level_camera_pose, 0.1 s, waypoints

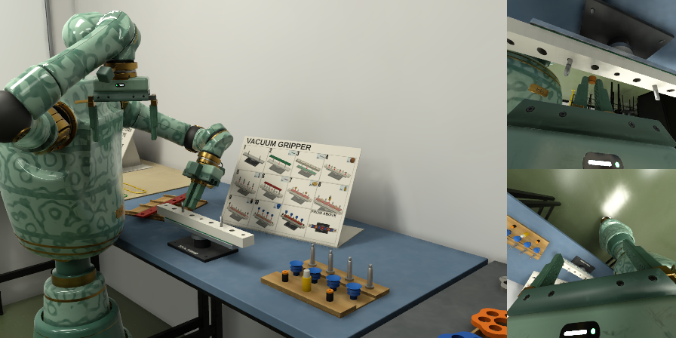R -275 199 1176, 0 100 0, -100 0 -9, 110. L -186 462 1536, -37 84 -40, 74 1 -67, 13. Base. Camera 586, 0 23 97, 100 1 0
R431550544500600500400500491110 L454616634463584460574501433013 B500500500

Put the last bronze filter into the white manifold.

R431550544501600500400500490110 L454616634463584460574501433000 B500501499
